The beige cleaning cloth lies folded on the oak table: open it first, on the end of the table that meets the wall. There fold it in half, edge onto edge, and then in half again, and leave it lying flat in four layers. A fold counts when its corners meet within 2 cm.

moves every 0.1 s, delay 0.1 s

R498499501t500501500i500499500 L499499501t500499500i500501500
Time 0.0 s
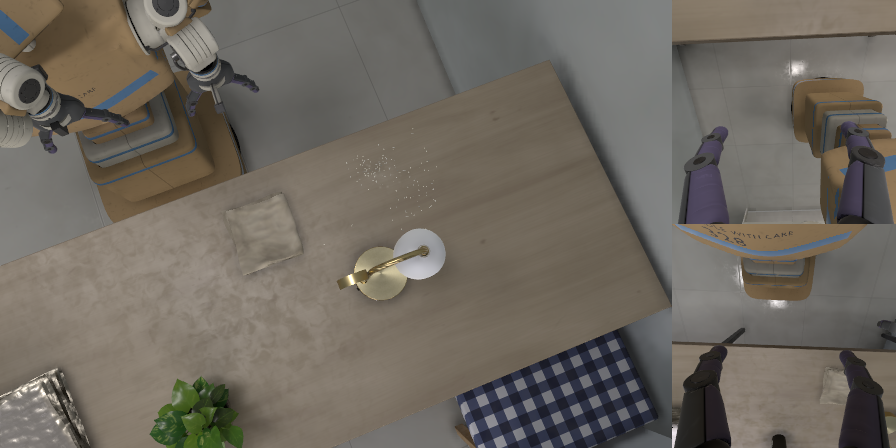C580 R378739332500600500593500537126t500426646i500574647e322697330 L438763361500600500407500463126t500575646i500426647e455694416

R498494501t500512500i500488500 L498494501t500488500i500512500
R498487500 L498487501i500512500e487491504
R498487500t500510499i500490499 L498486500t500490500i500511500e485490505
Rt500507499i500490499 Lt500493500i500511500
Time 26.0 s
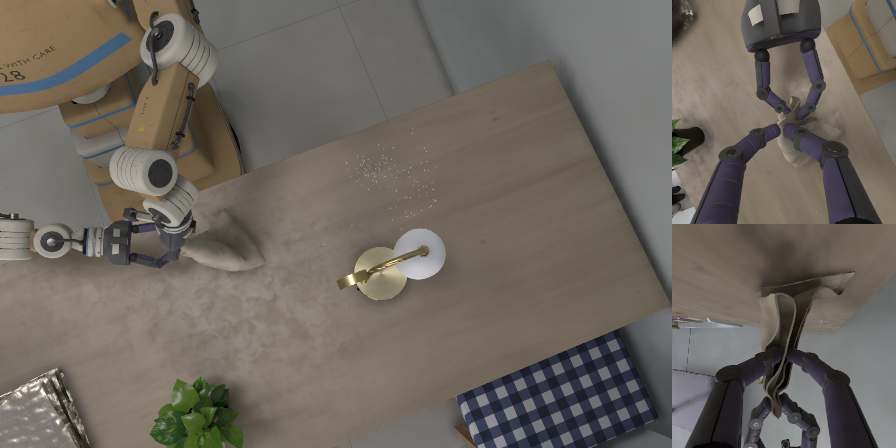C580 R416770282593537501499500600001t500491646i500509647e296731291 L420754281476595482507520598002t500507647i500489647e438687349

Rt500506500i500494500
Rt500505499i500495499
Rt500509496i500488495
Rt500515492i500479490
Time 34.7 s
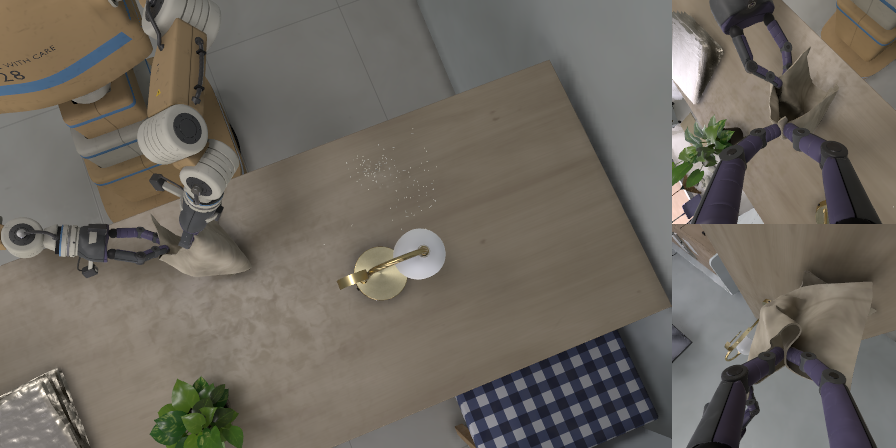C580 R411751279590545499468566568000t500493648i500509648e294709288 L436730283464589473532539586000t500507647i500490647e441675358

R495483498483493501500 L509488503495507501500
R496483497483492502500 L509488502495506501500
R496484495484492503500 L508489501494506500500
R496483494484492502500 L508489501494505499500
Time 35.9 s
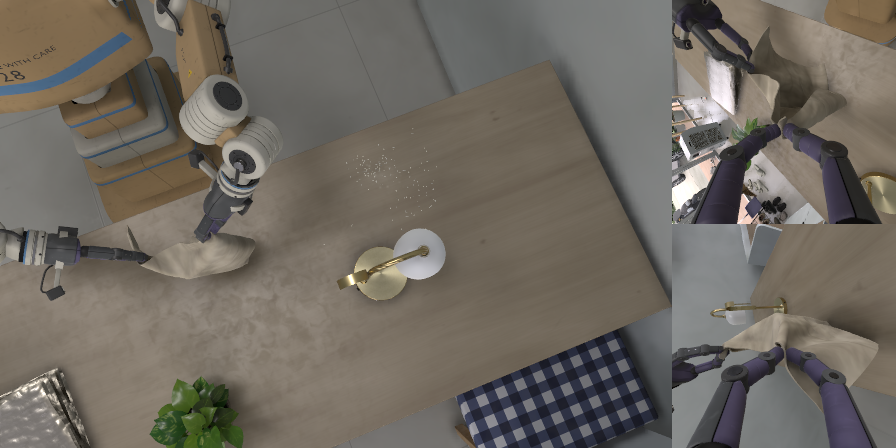C580 R408733271586550496450586500000t500493648i500509648e293688292 L447717282457582462552557564000t500507647i500490647e446674362

R496483494484492502500 L507489500494505500500
R496483494484492502500 L508489500494506500500
R495484495484492503500 L508489500493506500500
R496483495484492503500 L507489500493506499500
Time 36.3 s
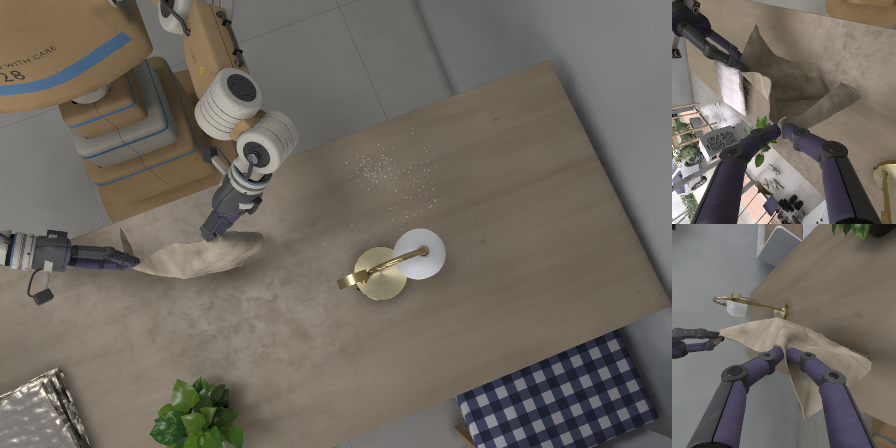C580 R406727268585552494448582474000t500493648i500509648e293683295 L451713281453578459556562555000t500507647i500490647e447675362

R496483494483492502500 L507489501494505499500
R497485495484492502500 L504492501494504499500
R497486495485492503500 L502495500494504498500
R498487495485491504500 L500496499494504497500
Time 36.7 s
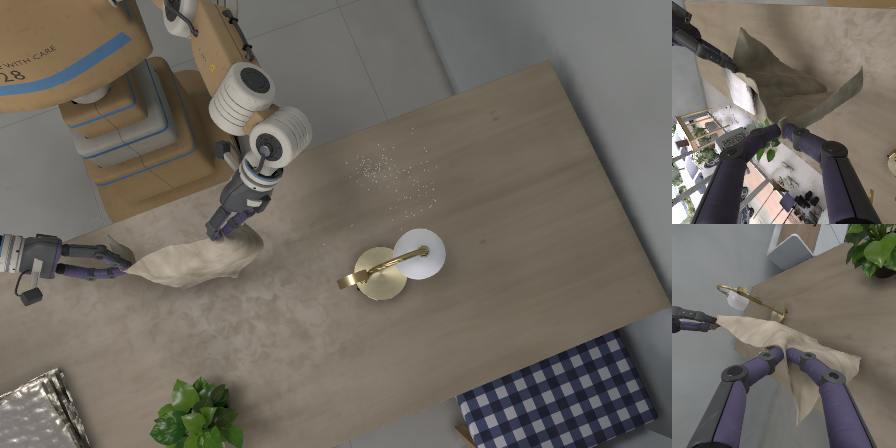C580 R406721266584554492450571450000t500493648i500509648e294678298 L454710280452576456561565545000t500506647i500490647e448676362

R498487496486491504500 L500497499495503497500
R499488496486492504500 L500497500495503497500
R498487496486492504500 L500496500495503497500
R498487496485491504500 L500496500495503497500
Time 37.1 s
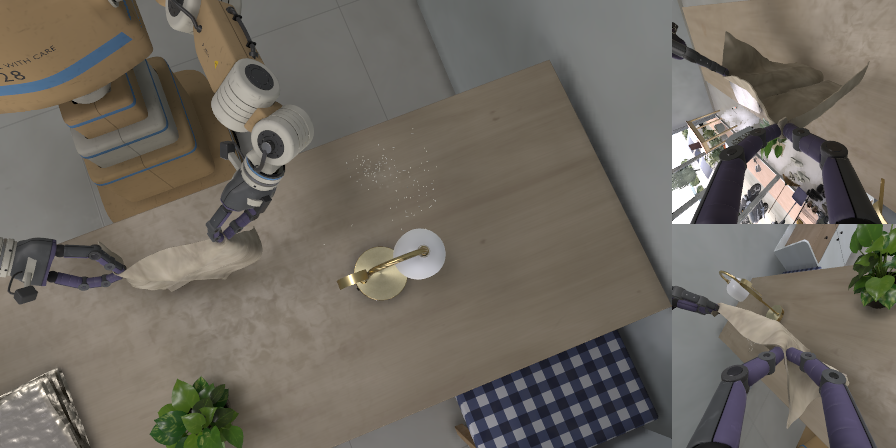C580 R405716263581557491454554429000t500493648i500509648e297674301 L455709279453574453566565537000t500506647i500490647e449676363

R498487495485491504500 L500496499495503497500
R499487495485492504500 L501496499494503497500
R498487495485492504500 L501496499494503497500
R498487496486491504500 L500496500495503497500
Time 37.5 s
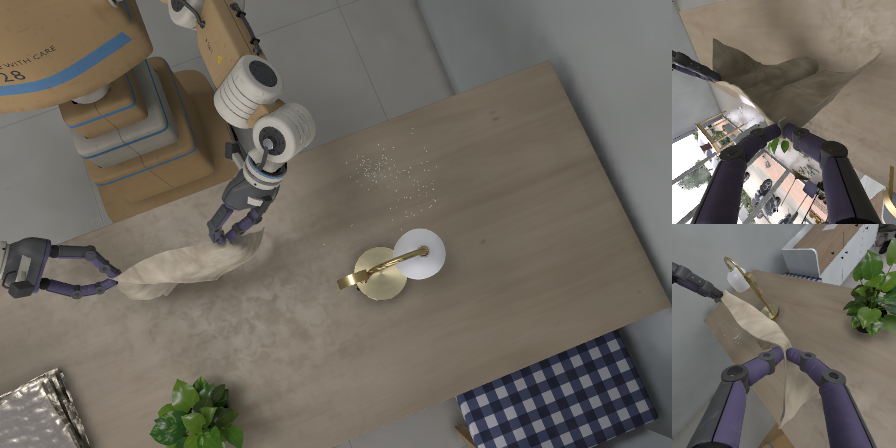C580 R405711261579560488462534414000t500493648i500509648e300671304 L456707278454573449571565528000t500506647i500490647e451675365

R498487496486491504500 L500497500495503497500
R498488496486492503500 L500497500495503497500
R498489496486492503500e508503501 L500497500495503498500
R498492498491495502500 L499497500497502499500
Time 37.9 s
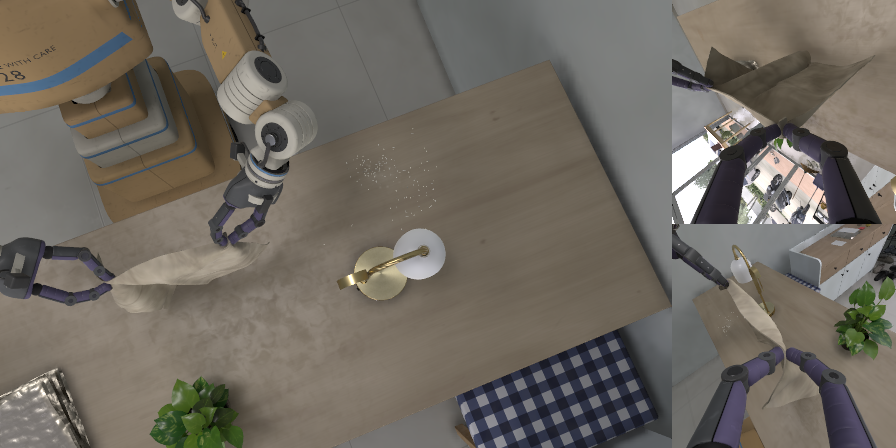C580 R405707259578561486470516406000t500493648i500509648e303670306 L457707277454571446574564522000t500506647i500490647e452675366

L499498501498501499500
hold
R498499501500500500500 L498499502500500500500
hold
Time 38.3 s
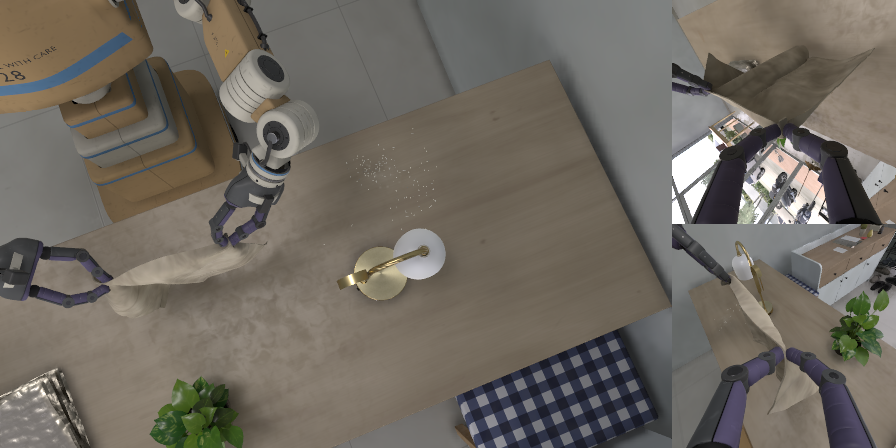C580 R405706259578561486472513405000t500493648i500509648e303670306 L457706277454570446574564520000t500506647i500490647e452675366

hold
L497499502
hold
R497498501
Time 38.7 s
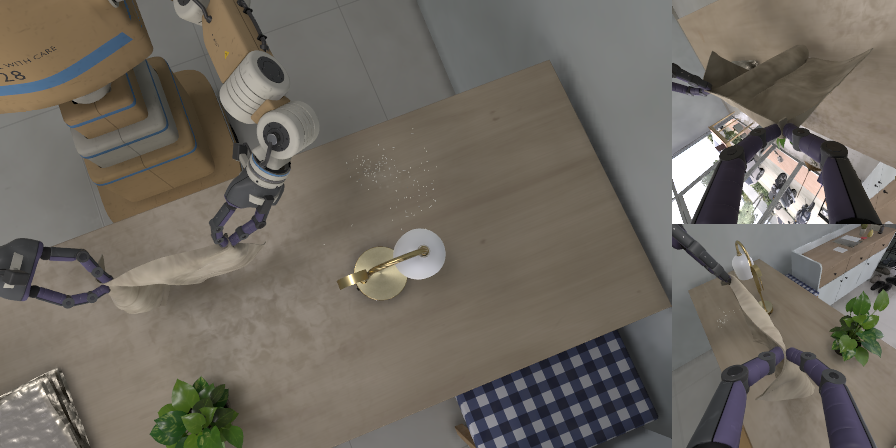C580 R405707259578561486472513405000t500493648i500509648e303670306 L457707277454571446574564520000t500506647i500490647e452675366

R496499501
hold
hold
hold
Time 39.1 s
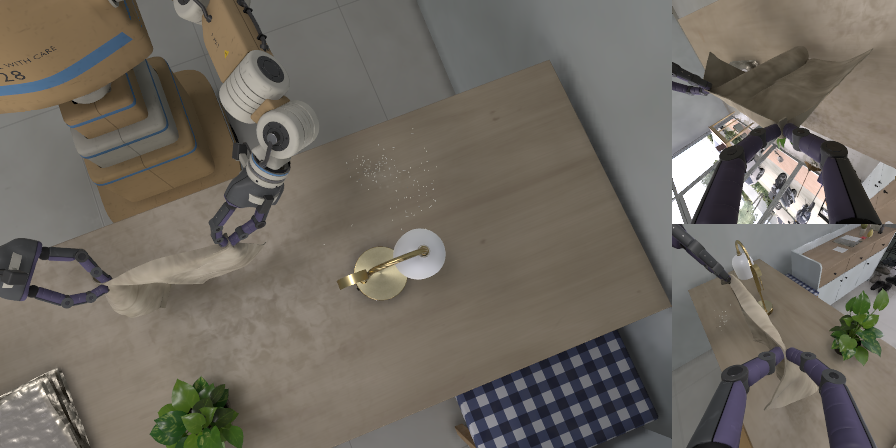C580 R405707259578561486472513405000t500493648i500509648e303670306 L457707277454571446574564520000t500506647i500490647e452675366

hold
hold
hold
hold
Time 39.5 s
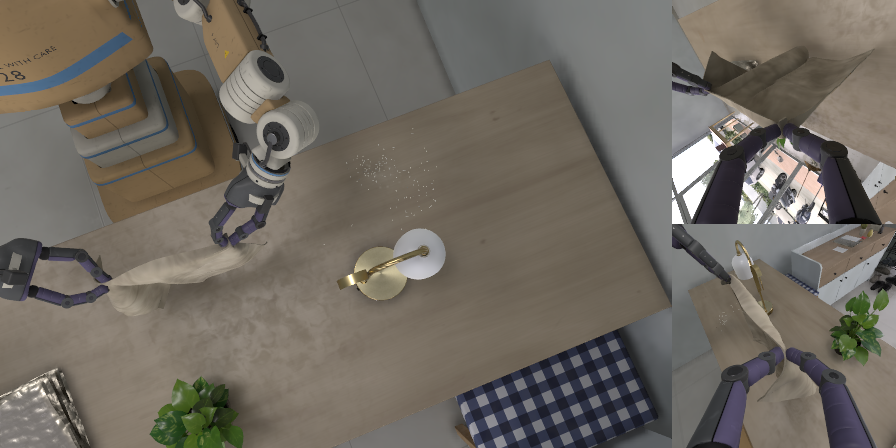C580 R405707259578561486472513405000t500493648i500509648e303670306 L457707277454571446574564520000t500506647i500490647e452675366

hold
hold
hold
hold
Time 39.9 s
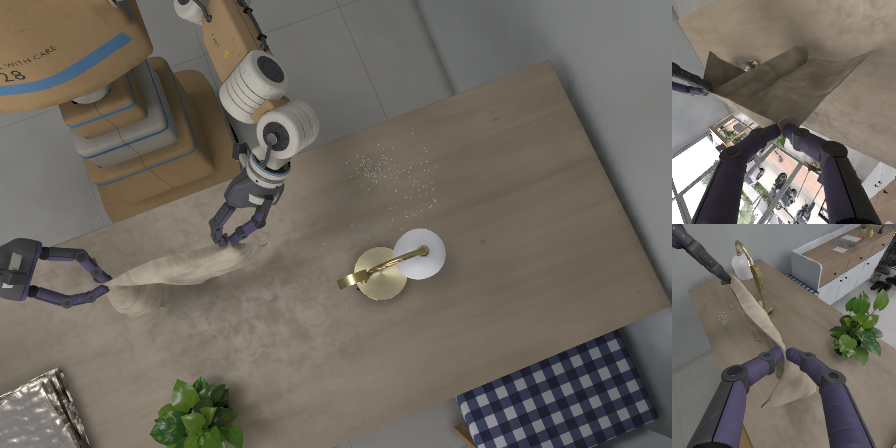C580 R405707259578561486472513405000t500493648i500509648e303670306 L457707277454571446574564520000t500506647i500490647e452675366

hold
hold
hold
hold
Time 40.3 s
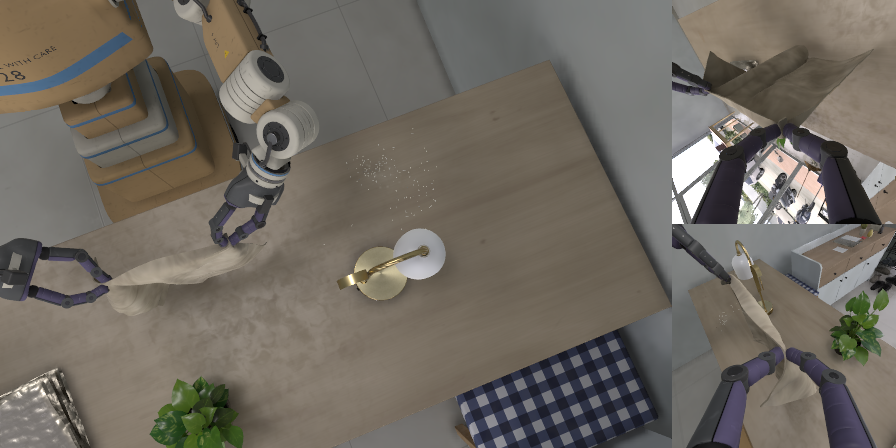C580 R405707259578561486472513405000t500493648i500509648e303670306 L457707277454571446574564520000t500506647i500490647e452675366

hold
hold
hold
hold
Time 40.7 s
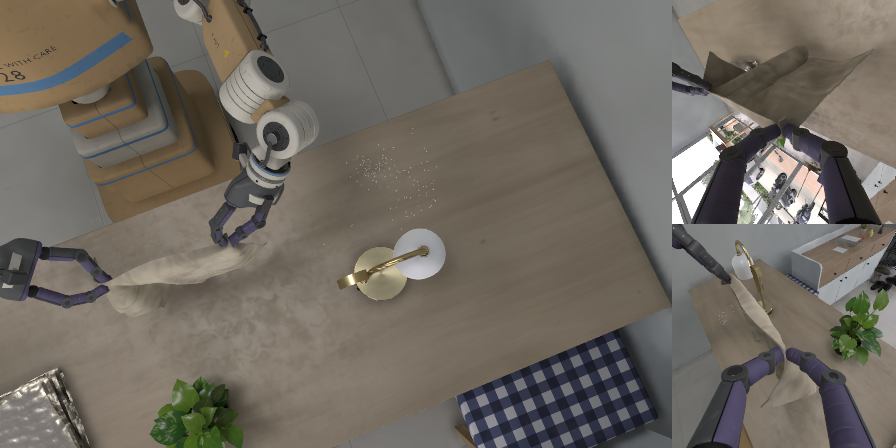C580 R405707259578561486472513405000t500493648i500509648e303670306 L457707277454571446574564520000t500506647i500490647e452675366

hold
R501501494493501499500 L501501495495499496500
R503503486485501498500e504505497 L503504489490497493500
R505504483482502498500e505506497 L505505486488496492500
R504505483482502498500e505506497 L505504486488496491500
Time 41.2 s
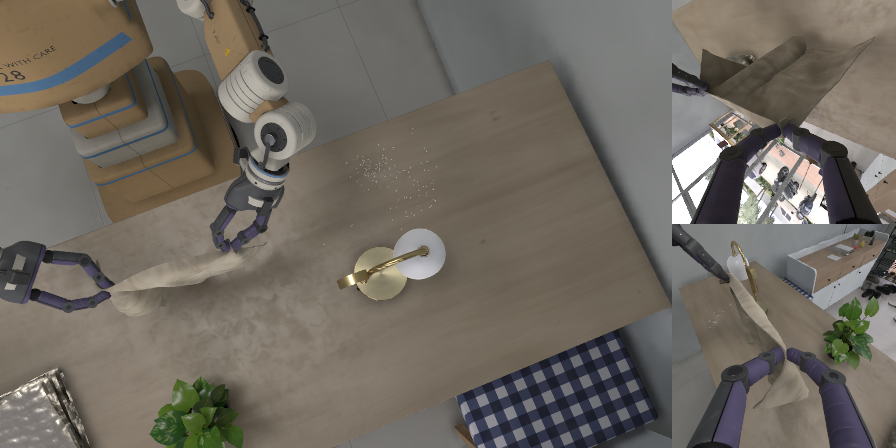C580 R406708254578558477471501404000t500493648i500509648e303671306 L458708273460568439578561517000t500506647i500490647e456675370

R504505482481502498500e507507498 L505504486488496491500
R504504482481502498500 L504503486487497491500
R504504482482503498500 L505504485487497491500
R504506484483502498500 L505505486488496491500
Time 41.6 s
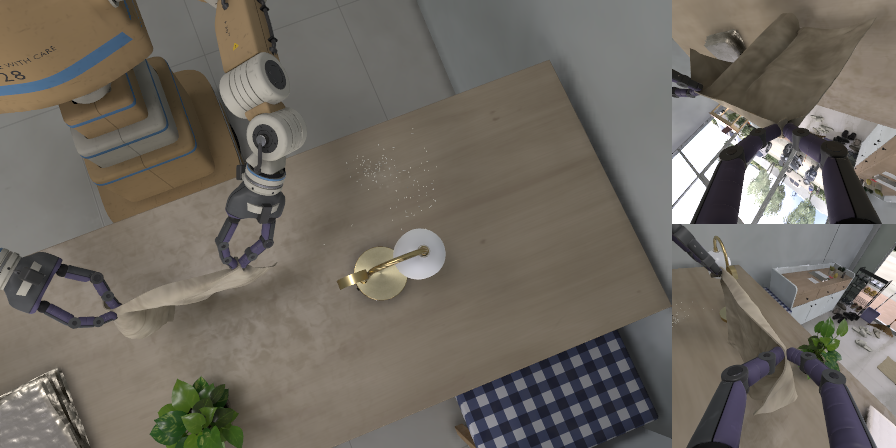C580 R409710246579548461468477408000t500493648i500509648e306672305 L461710266471561427584553510000t500506647i500490647e461678374

R500513494489500500500 L501511496493498494500
R495519503496498503500 L497517506498500496500
R494520509500498504500 L496521511500501497500
R493522512502497505500 L495523512501501497500
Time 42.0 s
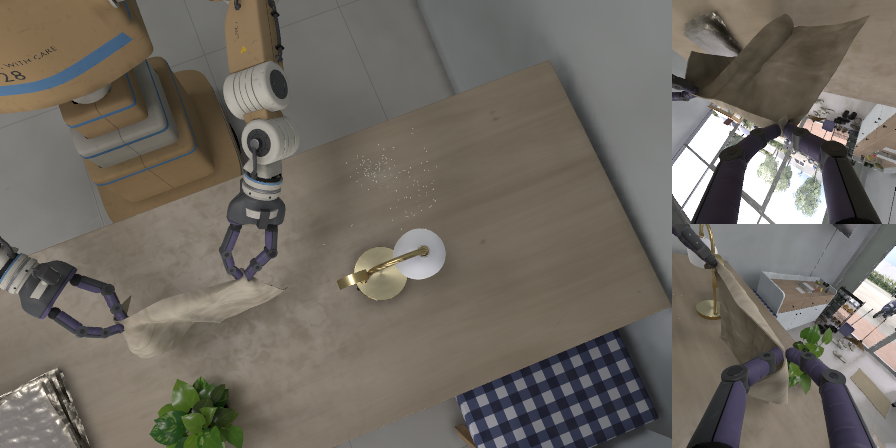C580 R410716244578544456470465411000t500493648i500509648e306674304 L462716265477557422588547508000t500506647i500490647e465681378

R491526518503496505500 L493526518504503497500
R488528523504494505500 L490528524506505496500
R487529526504494506500 L489529528506506496500
R487530528504493506500e491506492 L488531529506507496500e510511510
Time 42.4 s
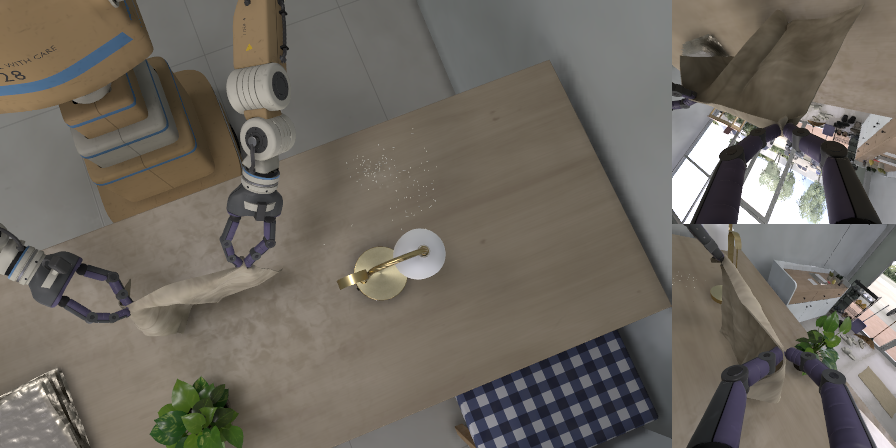C580 R406728252578551463478467408000t500493648i500509648e303674303 L459728273476563426591542506000t500506647i500490647e469683384

R487531529504494506500e491508491 L488531530506506495500e511512511
R486532529503495505500 L487533531505506495500e510511512
R486533531503495505500 L487532531504506495500
R487532531503495505500 L487532531504506495500e509515511
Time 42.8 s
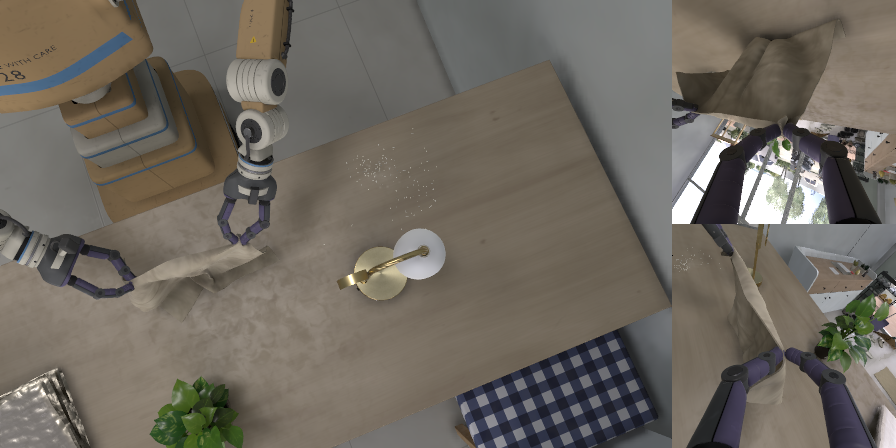C580 R401742264576558471487470406000t500493648i500509648e299675300 L454742285474569432593536501000t500506647i500490647e474688390

R487532530503495505500 L487532531504506494500
R487532530503495504500 L487533531503507494500
R487531530503495504500 L487532530503507495500
R487531529502495504500 L487532530504506495500
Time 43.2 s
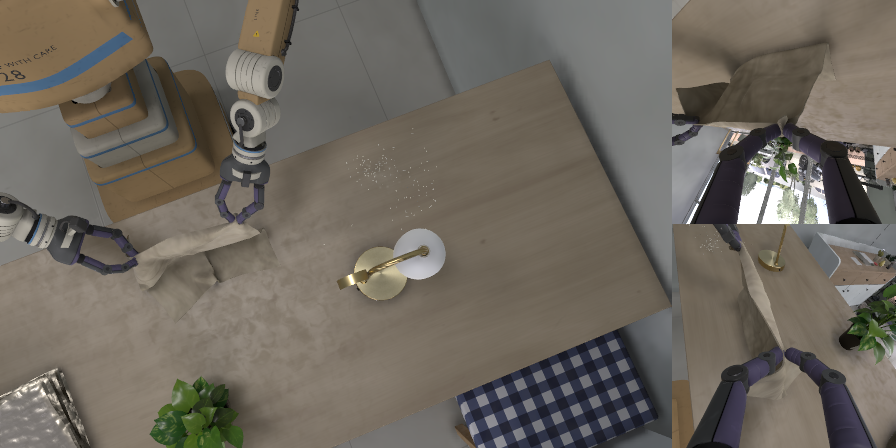C580 R397756276574564479496473404000t500493648i500509648e299678299 L449756297474574438596528494000t500506647i500490647e477694396

R487530529502495504500 L488530529503506495500
R488529528501496503500 L488528528503506494500e505515507
R489527526501497503500 L489527527503506494500e504515505
R488528526501497502500 L488527527503506494500e504512506
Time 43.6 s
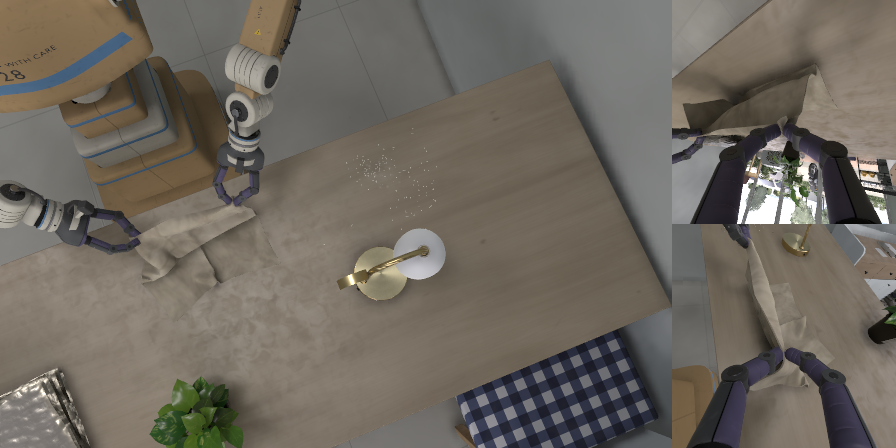C580 R392769288572568484503475403000t500493648i500509648e301682297 L445769309475579443597521487000t500506647i500490647e480699400

R488528527501497502500 L488527527502506495500e503513506
R488528527500497502500 L488527526502506494500e503514505
R489527526500497503500 L489527526502506494500
R489526526500497503500 L489526526503506494500
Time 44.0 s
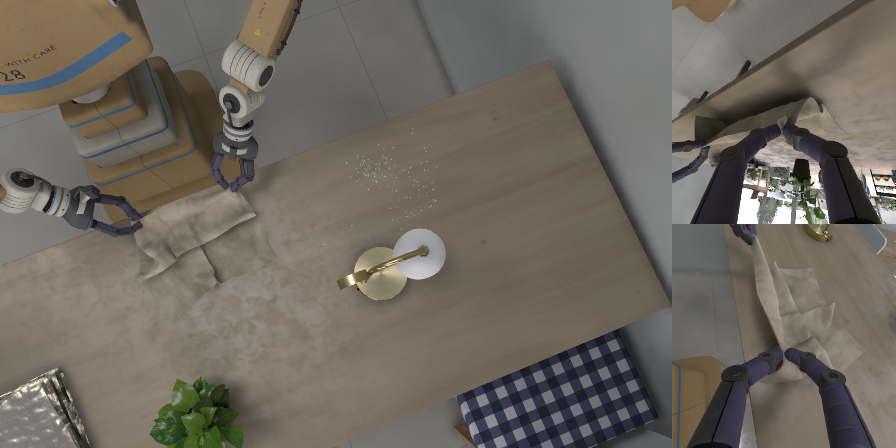C580 R388781299570570488508476403000t500493648i500509648e304688296 L440781320477582447597513479000t500506647i500490647e481705403

R490520523500497503500e511511500 L490520523503505495500
R491514520500498502500e511506502 L491513520502504496500
R491510519499498502500e510503503 L492509518502504496500e500509502
R492508517499498502500 L493508517502504497500
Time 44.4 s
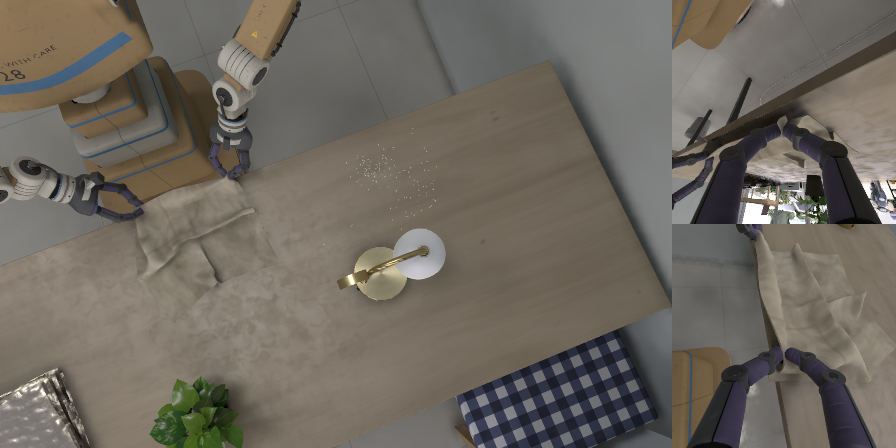C580 R384789308568573490512476404000t500493648i500509648e308692296 L437789329479585452596508473000t500506647i500490647e481708404

R495505511499499502500 L495505511502503498500
hold
hold
R498498500
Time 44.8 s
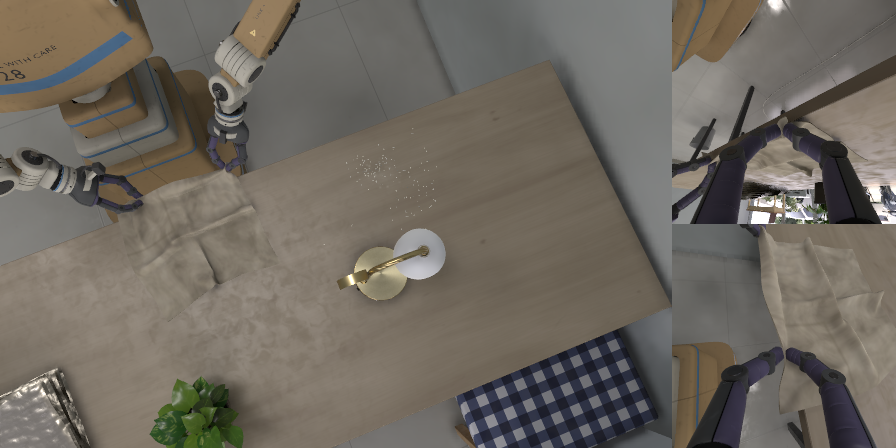C580 R383791312566574490514475404000t500493648i500509648e310692297 L435791333480587454595506470000t500506647i500490647e481709404

L499498501
hold
hold
R499499500
hold
hold
R499498500
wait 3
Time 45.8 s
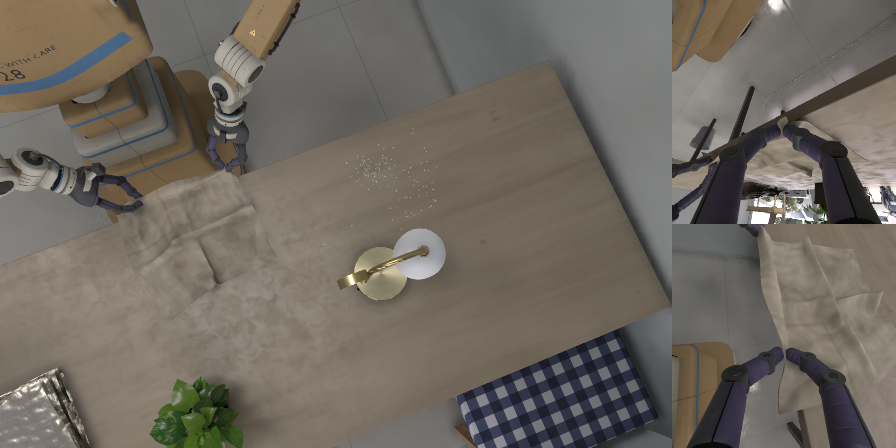C580 R383791311566574490514475404000t500493648i500509648e310692297 L435791333480587454595506470000t500506647i500490647e481709404

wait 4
R496502507 L497502507502500498500
R493506514 L495506513503501497500
R491509517 L494508516504502497500
R491508516 L494507516504502497500
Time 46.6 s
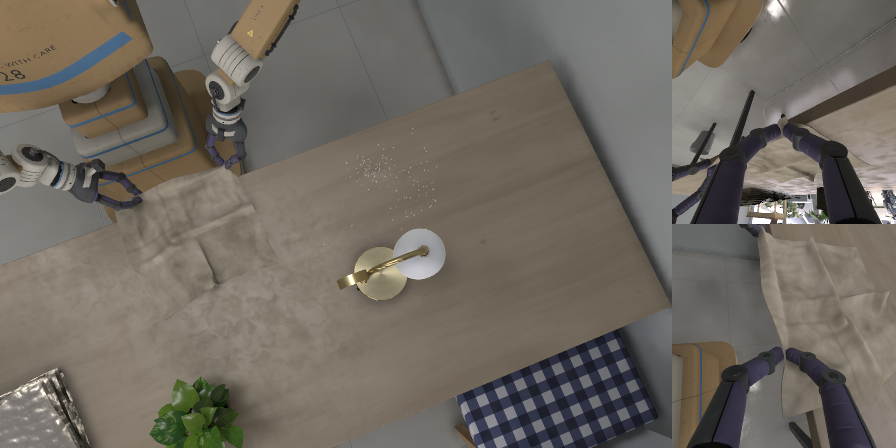C580 R381794317566574490514475404000t500493648i500509648e312694297 L434794337482589458595504468000t500506647i500490647e481710403

R493504510 L496504510
hold
hold
R499499500
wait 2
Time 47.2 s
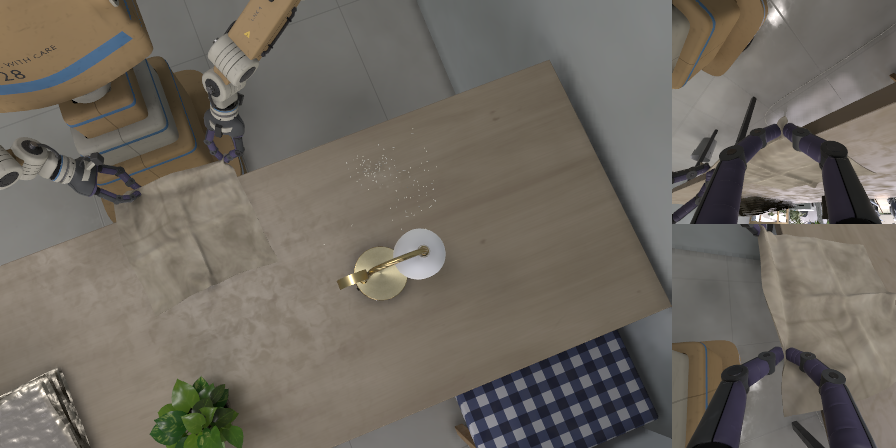C580 R380795318566574490514475404000t500493648i500509648e312696297 L433795339482590459595504468000t500506647i500490647e481710402

Ri500483492 Lt500490495i500515493
Rt500506496i500491495 Lt500497497i500508496
Rt500492498i500505498 Lt500510499i500495498
Rt500483499i500515499 Lt500518500i500487500
Rt500482499i500518500 L499498501t500518500i500485500
Rt500489500i500513501 Lt500510500i500489501
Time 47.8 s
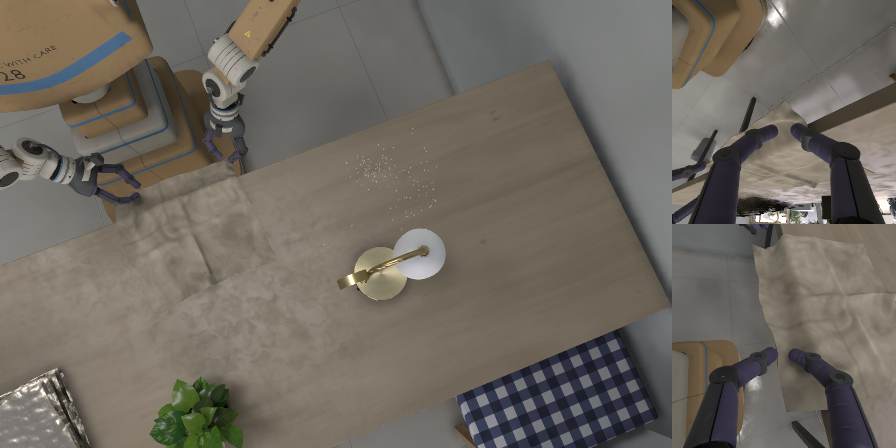C580 R380795318566574490514475404025t500478646i500520647e312696297 L433795339483590460595504468026t500522646i500480646e481710402

Ri500505500
hold
hold
hold
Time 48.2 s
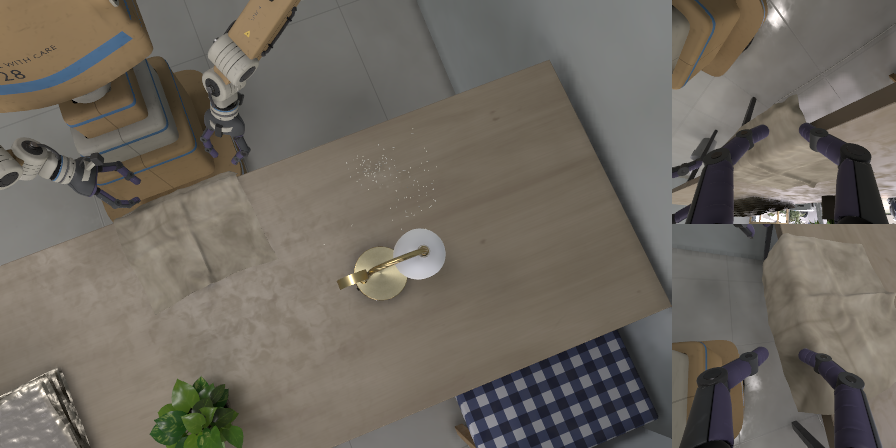C580 R380795318566574490514475404034t500474646i500525647e312696297 L433795339483590460595504468034t500526646i500475647e481710402

hold
hold
hold
hold
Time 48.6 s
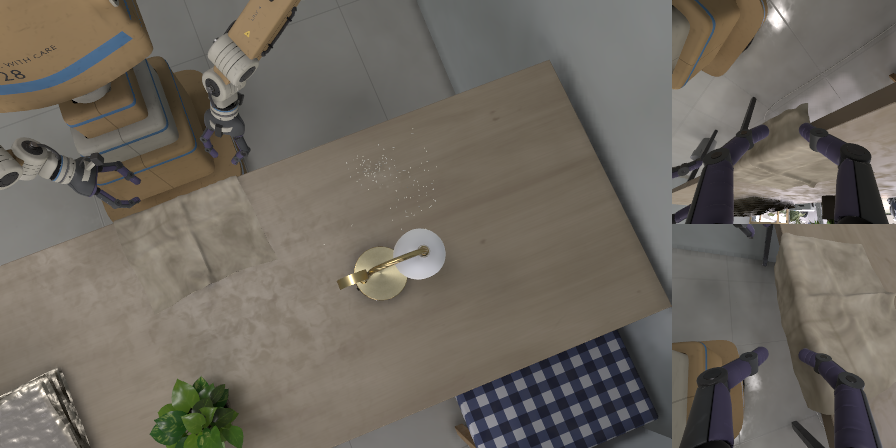C580 R380795318566574490514475404034t500474646i500525647e312696297 L433795339483590460595504468034t500526646i500475647e481710402

hold
hold
L499498499
hold
